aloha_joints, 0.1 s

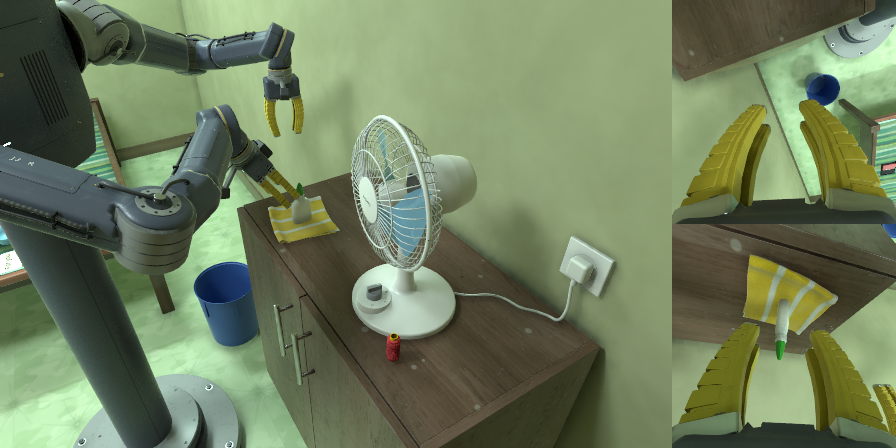R joints 68 -10 -97 101 67 -88 -95, 406 304 906, 29 44 -85, -84 55 0, 63. L joints -33 62 38 125 119 -126 9, 299 563 938, 4 -6 -100, -79 -61 1, 41. Camera 868 -526 1485, -30 76 -58, 94 34 -3
[-0.580, 1.087, 0.664, 2.177, 2.074, -2.201, 0.156, 0.37, 1.187, -0.171, -1.688, 1.771, 1.165, -1.536, -1.661, 0.57]

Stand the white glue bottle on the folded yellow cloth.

[-0.580, 1.087, 0.664, 2.177, 2.073, -2.201, 0.157, 0.36, 1.237, -0.139, -1.666, 1.911, 1.245, -1.642, -1.549, 0.56]
